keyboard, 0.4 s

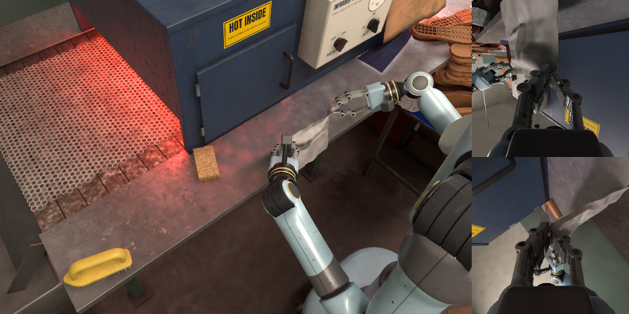R 278 792 747, -93 37 -5, 35 82 -45, 2. L 130 796 621, 15 35 92, -99 -1 16, 1. Camera 934, 0 81 59, 100 0 0

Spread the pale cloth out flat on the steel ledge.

R> a15 r13 w20 z3 L> a15 r13 w20 x1
